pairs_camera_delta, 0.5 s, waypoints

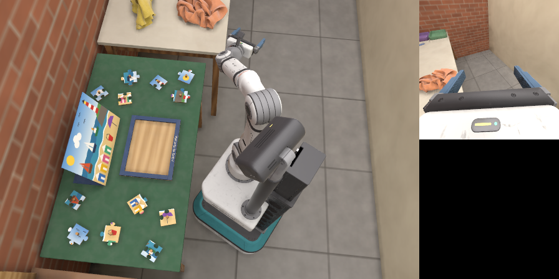R 176 -447 1446, 50 -63 59, 86 46 -24, 110. Base. Camera 1560, 1 -39 -92

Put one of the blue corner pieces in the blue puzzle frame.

position x=-1 y=+36 z=+85 | base forward=+0 left=+0 turn_left=+0.0
